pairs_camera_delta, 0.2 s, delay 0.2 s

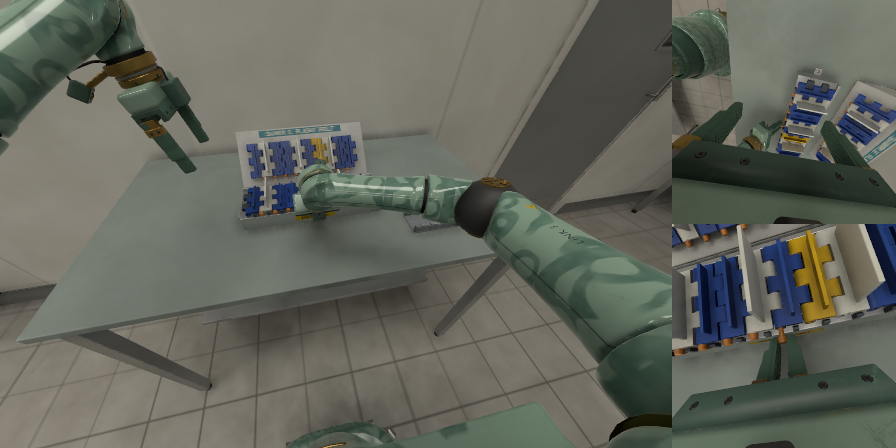R -60 -37 648, -13 16 98, 98 -14 15, 10. L -278 -146 441, 20 65 73, -19 -71 68, 110. Base. Head -11 46. Camera 1343, 0 -70 -72

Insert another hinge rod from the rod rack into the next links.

R: position x=+0 y=+0 z=+0 grip=+15 | L: position x=+0 y=+0 z=+0 | head pan=+0.1 tilt=+0.0
